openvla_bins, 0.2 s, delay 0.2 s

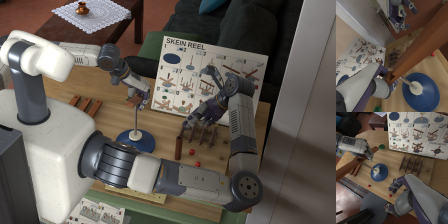R 65 44 1499, -73 68 7, 2 -7 100, 34, tips 15 23 125, 24 71 126, 7 71 125, -10 40 66, -22 39 59. L -106 -22 1659, -7 78 62, -99 1 -13, 0, tips 17 -46 121, 24 -52 125, 7 -47 122, -10 -43 56, -22 -41 51. Base. Camera 1928, 6 -77 -64

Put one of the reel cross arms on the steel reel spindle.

118 124 129 106 131 144 90 128 128 128 128 128 128 128 128 128 128 128 128 128 128 128 128 128 128 128 128 128 0 128 128 128 128 128 128 128 128 128 128 128 128 128 128 128 128 128 128
